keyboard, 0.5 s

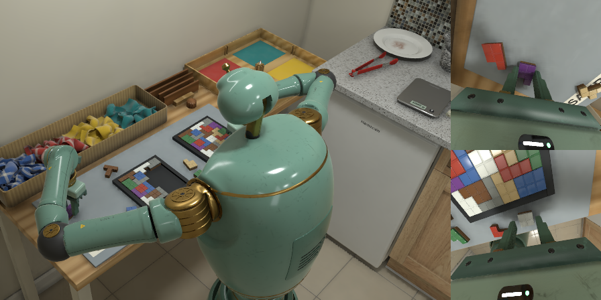R 153 1168 1331, 0 100 -1, 74 0 67, 40. L -376 1185 1009, -1 100 1, 91 1 -42, 31. Base. Camera 1215, 6 67 74, 100 -9 0

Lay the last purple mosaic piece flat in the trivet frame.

L> d1 r17 w1 x3
